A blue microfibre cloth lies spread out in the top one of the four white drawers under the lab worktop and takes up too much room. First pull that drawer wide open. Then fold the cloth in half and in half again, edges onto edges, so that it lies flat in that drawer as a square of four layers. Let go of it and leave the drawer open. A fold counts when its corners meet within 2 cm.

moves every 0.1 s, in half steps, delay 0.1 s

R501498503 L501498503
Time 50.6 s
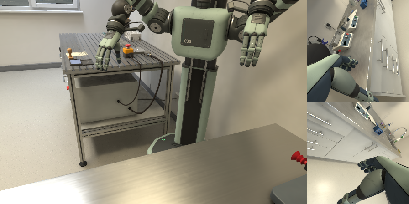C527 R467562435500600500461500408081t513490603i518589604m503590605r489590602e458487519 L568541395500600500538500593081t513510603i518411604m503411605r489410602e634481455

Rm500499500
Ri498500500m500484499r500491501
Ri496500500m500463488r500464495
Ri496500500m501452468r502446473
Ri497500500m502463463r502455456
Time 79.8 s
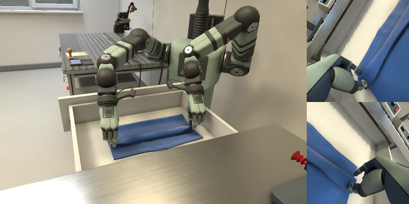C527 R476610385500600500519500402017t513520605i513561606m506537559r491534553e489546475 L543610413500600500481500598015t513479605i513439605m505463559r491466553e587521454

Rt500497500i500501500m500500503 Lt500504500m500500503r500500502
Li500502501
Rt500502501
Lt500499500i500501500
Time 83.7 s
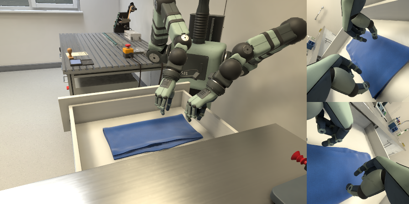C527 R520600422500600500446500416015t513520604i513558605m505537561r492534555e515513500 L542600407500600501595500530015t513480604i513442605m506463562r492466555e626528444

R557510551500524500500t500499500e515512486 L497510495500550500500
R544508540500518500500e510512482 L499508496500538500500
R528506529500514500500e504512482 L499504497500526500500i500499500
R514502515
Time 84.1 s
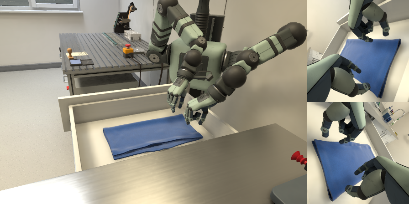C527 R531602431500600499434499425019t513518604i513561605m505537562r492534555e518514498 L542602405500600501600500499017t512482604i512439605m506463562r492466555e623531441

L499500504500504500500
hold
hold
hold
hold
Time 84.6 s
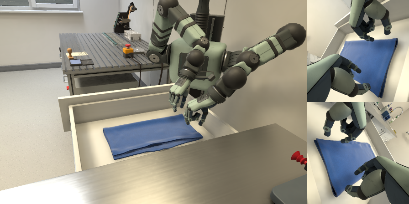C527 R532602432500600499432499427018t513518604i513561605m505537562r491534555e518515497 L542603405500600501600500495018t512482605i513440605m506463562r492466555e623532440

R497500503
L497498501
hold
hold
hold
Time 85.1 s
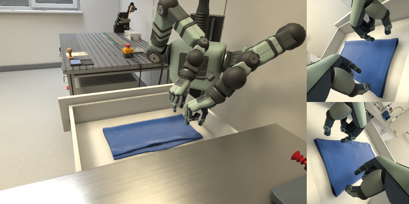C527 R531603432500600499432499426018t513518604i513561605m505537562r491534555e518515497 L542603405500600501600500496018t512482605i513440605m506463562r492466555e622532440

R499504502 L499504504
R499520497 L501520503
R499536496502500501500 L503536503
R500544494503500499500 L504544501497500501500
R499540496 L501540503
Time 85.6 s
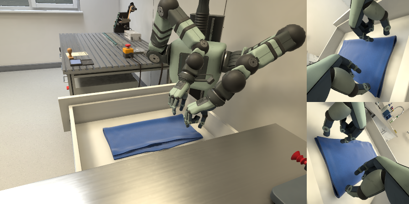C527 R531606431499600500432500427018t513518604i513561605m505537562r491534555e519517494 L542607405500600501600500496018t512482605i513440605m506463562r492466556e622533439

R498524499 L501526503
R499512502 L499512504
R499506502 L499506504
R499506502 L499506502
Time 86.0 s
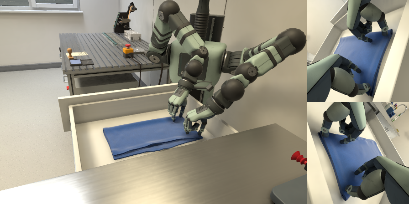C527 R531613430500600501432501427018t513518604i513561605m505537562r491534555e519520491 L543613405500600500600500496018t512482605i513440605m506463562r492466556e622536438

R499506502 L499506502
R499506502t500501501i500498500 L499508502t500497500i500502500
Rt500504501i500495500 Lt500494500i500505500
R497506501 L497506501
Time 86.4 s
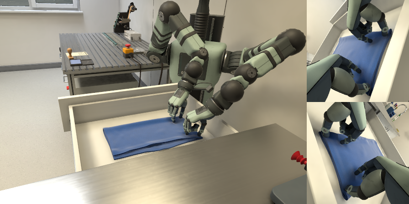C527 R531614430500600500432500427018t513518604i513560605m505537562r491534555e520520490 L543614405499600499600501495017t512482605i513440605m506463562r492466556e622536437

R496506499t500506500i500494500 Li500505500
Rt500507500i500494500 L496506501t500495500i500506500
R496506501i500494500 Lt501495500
R496506501t500506500i501493500 L497506501i501506500
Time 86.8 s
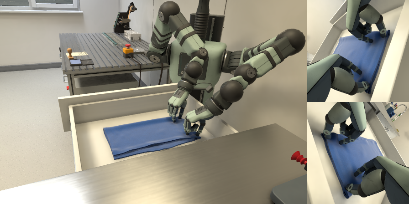C527 R531614430500600500432500427012t512522605i513556606m505537562r491534555e520521490 L542614405499600499600501495011t512477605i512444606m506463562r492466556e621536437

Rt500507499i501492499 L497508501t501494500i501507500
R497506501t500507499i501491499 L497506501t500494500i501507500
R497506501t500507499i501492499 L497506501t500494499i501508499
R496504501i501493500 Lt500493500i501509499
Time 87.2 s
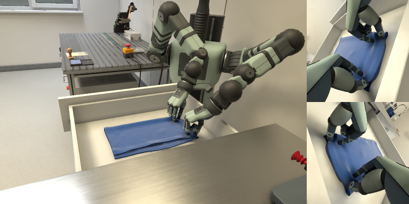C527 R531613429500600500432500427004t512528605i513551606m505537562r491534555e519521490 L541614406499600499600501495004t512473605i513449606m506463562r492466556e621536437

R497506501t500506500i500498499 Lt500493499i501509498
Rt501502499i501496499 Li500503499
Rt502518493i503480492m500500499r500500499 Lt501487495i502514495r500500499
Rt504531485i506467483m500500497r500500497 Lt503474488i505528487m500500498r500500498
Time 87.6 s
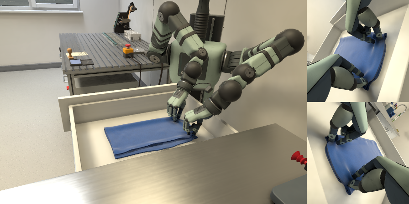C527 R530613429500600500432500427001t512530605i513549606m505537562r491534555e519521490 L541614406499600499600501495000t512470606i513453606m506463562r492466556e621536437

Rt506538478i508462474 Lt506463478i509539475m500500497
Rm500500497 Lt506462477i509539473r500500497
Rt505537477i507464474m500500497r500500498 Lm500500497
Rt506537477i508464474r500500498 Lm500500497r500500498
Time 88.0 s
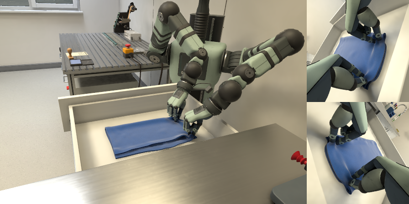C527 R530613429500600500432500427000t512531605i514544606m505537559r492534553e519521490 L541614406499600499600501495000t512468605i514456606m506463559r492466553e621536437

R498502506m500500497r500500498 L502502501r500500498
R501484504r500500498e489498501 L503486503m500500497r500500498
R503464505i508463474m500500498r500500498e482492504 L505464504r500500498
R508438507m500500498r500501498e487480519 L509436505m500500498r500499498
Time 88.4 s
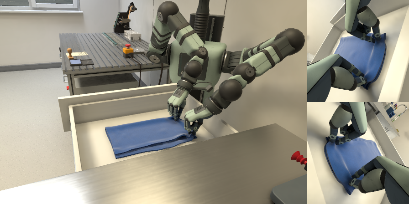C527 R531612429500600500432501427000t512532604i514545606m506537555r492534550e518521490 L542612406500600500600500495000t512468605i514456606m506463556r492466550e621536437

R515418511m500500498r500501498e499472534 L516418510m500500498r500499498
R528412516m500501498e509472537 L528412516r500499498
R538416519r500501499e510482527 L538416519500502500500m500499498
R540424518r500501499e516486522 L540424518r500499499
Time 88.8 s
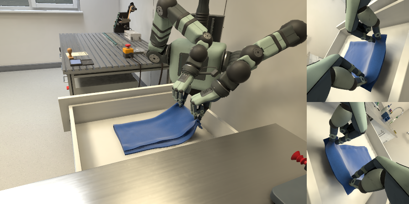C527 R535596431500600500432500427000t512532604i514545606m506537553r491535548e517515496 L546596408499600499600501495000t512468605i514456606m506463554r492465548e626530443

R537434517e521486524 L537434517r500499499
R527448513r500501499e523488520 L527448513
R518464510 L520464511
R509482505500500500500
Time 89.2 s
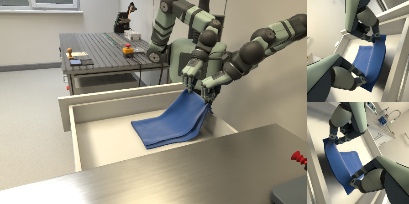C527 R542583434500600501432501427000t512532604i514545606m506538553r491536547e521512502 L553583410499600500600501495000t512468605i514456606m506462553r492464547e633525450

R501494503 L501494503
hold
hold
hold
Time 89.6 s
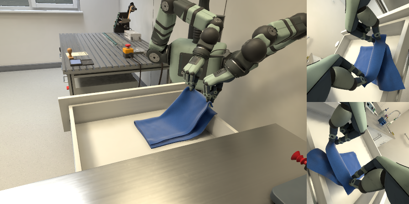C527 R543582434500600501432501427000t512532604i514545606m506538553r491536547e522512503 L554582410499600500600501495000t512468605i514456606m506462553r492464547e634524451

hold
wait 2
R506514506 L506514506
R516528510 L516528510
R520534511 L521534511
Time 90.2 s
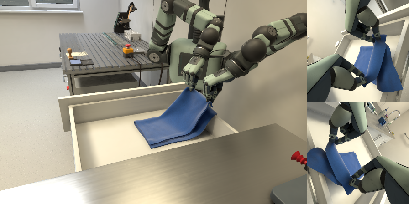C527 R543583434500600501432501427000t512532604i514545606m506538553r491536547e522512502 L554583411499600500600501495000t512468605i514456606m506462553r492464547e635525451

R516524508t506536479i508464475 L518528508i509537474
R508514507t504524488i505475486m500499502r500499502 L510516508t503475487i505525486m500500502r500501502
R501504504t501498498i500501498m500500505r500499504 Lt501502499i501500498m500500505r500502505
Rt501479500i499523500m500499509r500497506 L499500504t500522500i499476500m500501508r500502506
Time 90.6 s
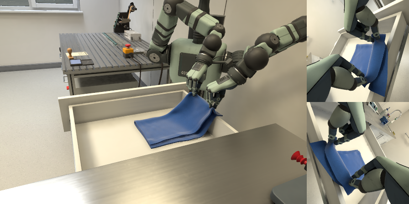C527 R547588436500600501432500427000t512532604i514545606m506538553r491536547e524513500 L558589412499600500600501495000t512468605i514455606m506462553r492464547e638527451

Rt501475500i499527499r500498506 Lt500526500i499473499m500501507r500502506
Rt500477500i499527499r500499505 Lt500524500i499474499m500502504r500500504
Rt500490500i500511499 Lt500510499i499490499m500500503r500500503
Ri500502500 Lt500502500
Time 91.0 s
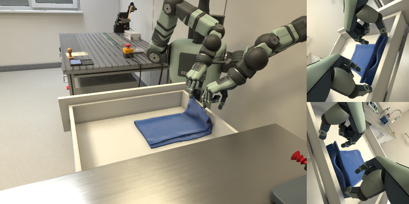C527 R547588436500600501432501427031t513510604i513569605m506537562r492533554e524513500 L558589412499600500600501495030t513490605i513431605m506464561r492467554e638527451

Rt500501500
Ri500498500 Li500501500
Ri500499500
hold
Rt500501500i500499500 Li500501501
R485502499 L484500499t500499500i500503501
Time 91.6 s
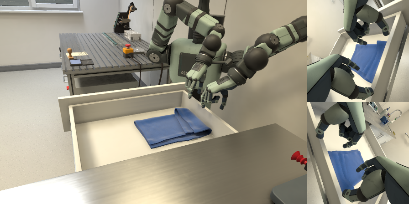C527 R547588436500600501432501427034t513508604i513571605m506537562r492534555e524513500 L558589412499600500600501495033t513492605i512429605m506463563r492466556e638527451

R465506492 L463502492t500494500i501508500m500500499r500500499
R437510485t500502500i500498500 L436506485501498498500t500499500i500501500m499500500r500499500
R416514480t500510500i500490500m500500499r500500499 L414510479t500499500i500502500r500499500
R405520476498500499500t500502500i500498500m500500501r500500501 L402516478t500499500i500499500r500500501
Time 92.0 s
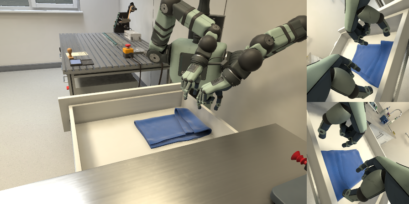C527 R540589434500600501432500427032t513509604i513570605m506537562r492534555e519513499 L551590410500600500600500495028t513489605i513434606m505463562r492466555e632526448

R403524476t500505500i500495500m499500500r501500500 L401522475t500500499i500501500
R405530476t500499500i500501500m500500501r500500501 L403528476t500497500i500501500
R406534477 L405534476t500496499i500506499m501500499r500500499
R408536478t499500500 L409536476t500499500i500501500m501500500
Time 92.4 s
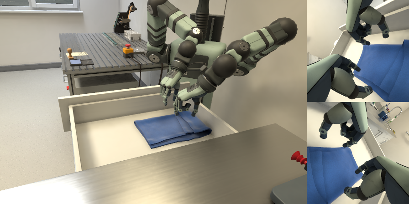C527 R520594428500600500432500427024t513514604i513564605m505537562r492534555e506514497 L531594405501600500600499495028t513489604i513434606m505463563r492466556e612529441

R412536479 L413536477t500499500i500502500
R430528483t500501500 L428528482i500498500
R449520487i500499500 L449520489t500499500
R472508495 L474508495i500499500
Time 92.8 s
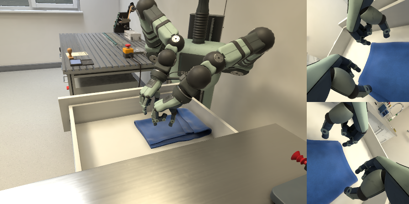C527 R502602423500600500432500427025t512514604i513565605m506537563r492534556e495518495 L513602400501600500600499495024t513487604i513436605m506463562r492466555e594537437

L492502499
hold
R502500501
hold
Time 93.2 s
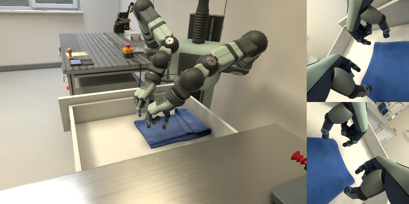C527 R498603422500600500432500427024t513514604i513564605m506537563r492534556e493519494 L509603399500600500600500495024t513486604i513435605m506463562r492466555e591539437

hold
hold
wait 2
R501504503500498500500 L504504501
R506520500 L504522501
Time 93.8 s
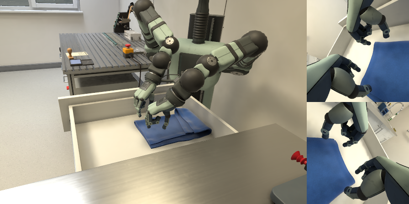C527 R498603422500600500432500427024t513514604i513564605m506537563r492534556e493519494 L509603399500600500600500495024t513486604i513435605m506463562r492466555e591539437

R509536499 L506538500
R509542497 L506544500
R507536498 L506536500
R506524500500500500500 L503524503
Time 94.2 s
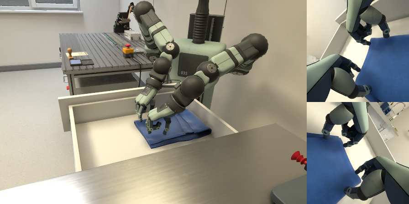C527 R500610422500600500433500426024t513514604i513564605m506537563r492534556e494522491 L510610398500600500600500495024t513486604i513435605m506463562r492466555e591542435

R502512501 L501512503
R501506503 L501508503
R499508502 L501508503
R499508502i500501500 L499510502
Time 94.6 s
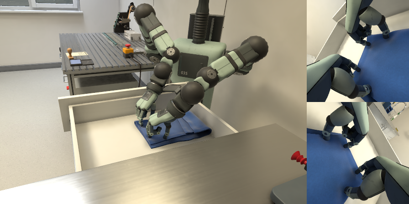C527 R500613421500600500433500426024t513514604i513564605m506537563r492534556e494524489 L510613399500600500600500495024t513486604i513435605m506463562r492466555e591543435

Li500501500
hold
R499508502t500502500i500498500 Lt500498500i500503500
Rt500504500i500496500 L499510502t500495500i500505500
R498508499
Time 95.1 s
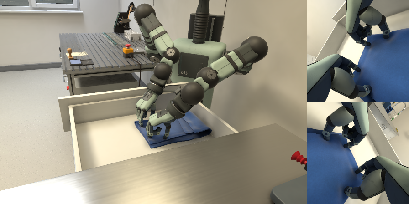C527 R500614421500600499433499426024t513514604i513564605m506537563r492534556e494524488 L510614399500600499600500495024t513487604i513436605m506463562r492466555e591544435

Rt500504500i500496500 L499510502i500505500
Rt500504500i500496500 L499510502t500496500i500506500
R497506501i500496500 L499510502t500496500
R497508501t500504500 L499510502i500506500
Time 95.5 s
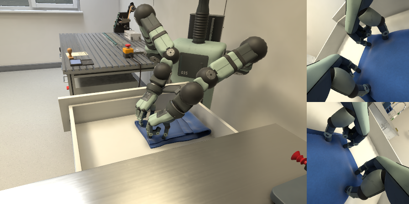C527 R500614421500600499433499426020t512516604i512562605m506537563r492534556e494524488 L510614399500600499600500495020t512484604i512439606m506463562r492466555e590544435

R497508501t500504500i500495500 L500510500t501496500i501507500
R497508501t500505500 L500510500t501495500i501507499
R497508501t501505500i500495500 L500510500i501508499
R496508501t501505500i500495500 L499510502t500495500i500508499
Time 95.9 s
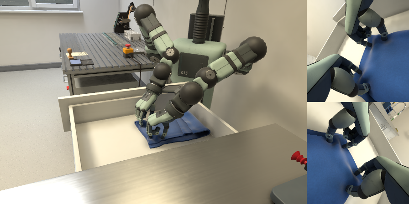C527 R500613421500600499433499426017t512519604i512559605m506537563r492534556e494524488 L509614399499600499600501495016t512482604i513443606m506463562r492466555e590544435

Rt501505500i501494500 L499510502t500495500i500506500
R497508501t501505500i501494500 Lt500495500i500501500
Rt500505500i500493500 L500510500t500495500
Rt500505500i500493500 Lt500495500
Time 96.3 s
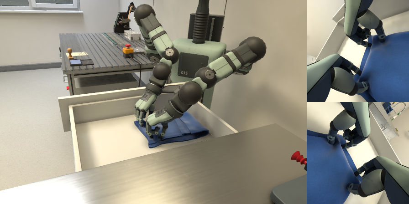C527 R500613420500600499433499426011t512523605i513556606m506537563r492534556e494524488 L509614399500600499600500495010t512478605i513447606m506463562r492466555e590544435

Rt500505500 Lt500494500
Rt500506500i500498499 L502508501t500494500
Rt500506500 Lt501493500
R499508504t500506500 Lt501493499
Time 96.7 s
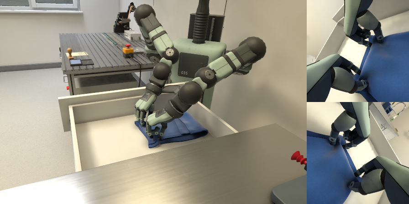C527 R500613420500600499433499426005t512527605i513553606m506537563r492534556e494525488 L509614399500600499600500495007t512474605i513446606m506463562r492466555e589544435

Rt500507499 Lt501492499
Rt500508499 Lt500492499
Rt500508499
hold
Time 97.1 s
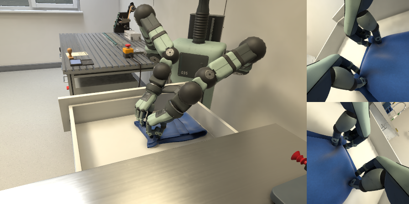C527 R500613420500600499433499426001t512532605i513554606m506537563r492534556e494525488 L509614399500600499600500495001t512469605i513446606m506463562r492466555e590544435

Rt502513495i502486496m500500499r500500499 Lt501487495i502514496m500500499
Rt504526486i505472488m500500497r500500497 Lt504474487i505528488m500500497r500500498
Rt506537476i508462478 Lt506464476i508538477
Ri508463478m500500497 L502508501501498498500t506465477m500500497r500500498
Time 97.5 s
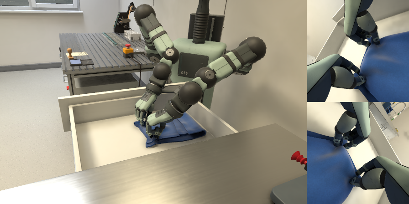C527 R500613420500600499433499426000t513536605i513553606m506537562r492534555e494525488 L509614399500600499600500495000t512465604i513448606m506463561r492466555e590544435

Rm500500497r500500498 L502508501i508535478m500500497r500500498
R499508504r500500498 Lr500500498
Rm500500497r500500498 Lm500500497r500500498
Ri508465478r500500498 Lr500500498
Rm500500497r500500498 Lm500500497r500500498
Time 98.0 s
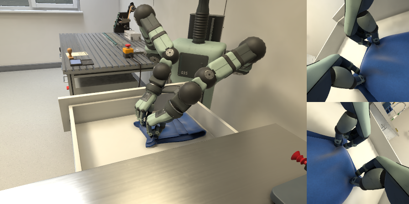C527 R500613420500600499433499426000t513536604i513551605m506537557r492534551e494525488 L509614399500600500600500496000t512464604i513449605m506463557r492466551e589544435

Rr500500498 Lr500500498
Rm500500498r500501498 Lm500500498r500499498
Rm500500498r500501498 Lm500499498r500499498
Rm500501498
Rr500501499 Lr500499499
R499498504 L502498501r500499499
R501480504r500501499 L504482501
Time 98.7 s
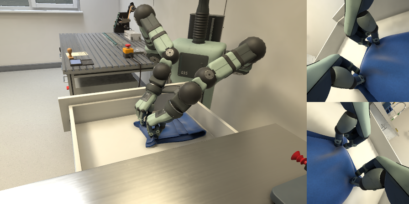C527 R500614420500600499433499426000t513536604i513551605m506538553r492535548e494525488 L509614399500600500600500496000t512464604i513449605m506462553r492465548e589544435

R503460505 L506460502
R506440506 L507440504500500500500
R506438506 L507436504
R504450506 L507450504
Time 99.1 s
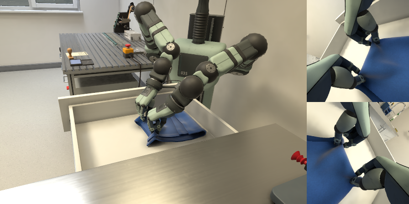C527 R500607420500600500433500426000t512536604i513551605m506538553r492536547e495521492 L509607399500600500600500496000t512464604i513449605m506462553r492464547e591540436

R501470503 L504472501
L502488501
hold
hold
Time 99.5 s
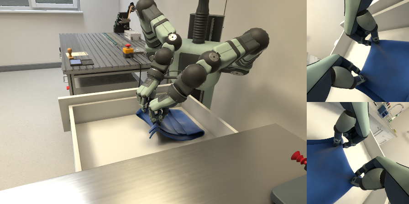C527 R501599421500600500433500426000t512536604i513551605m506538553r492536547e495518495 L510600399500600500600500496000t512464604i513449605m506462553r492464547e592537438

hold
hold
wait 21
R501480503499500504500 L499480502499500504500
R502458501497500508500 L500458500496500507500
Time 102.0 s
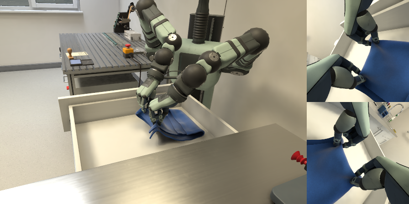C527 R501599421500600500433500426000t512536604i513551605m506538553r492536547e496518495 L510600399500600500600500496000t513464604i513449605m506462553r492464547e592537438

R504434501496500511500 L502432501494500511500
R504418501496500513500 L504416501494500513500
R503404499493500515500 L502404501493500515500
R499398496492500516500 L500396500492500516500
